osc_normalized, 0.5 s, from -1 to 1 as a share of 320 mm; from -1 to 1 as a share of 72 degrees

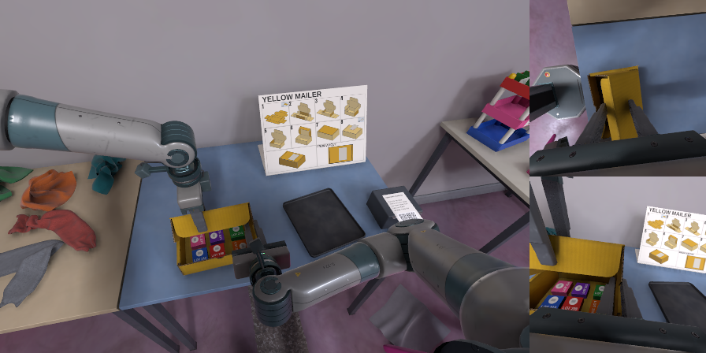R 526 -64 889, 91 1 -41, 1 -100 -1, 14. L 547 66 941, 3 0 -100, 100 2 3, 50. Base. Camera 134 -17 1513, 67 -15 -73, -21 -98 0

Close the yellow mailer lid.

[-0.081, -0.207, 0.015, -0.001, -0.005, 0.001, 0.54, -0.007, 0.000, -0.011, 0.006, -0.031, -0.001, 0.23, 0.000, 0.000, 0.000]
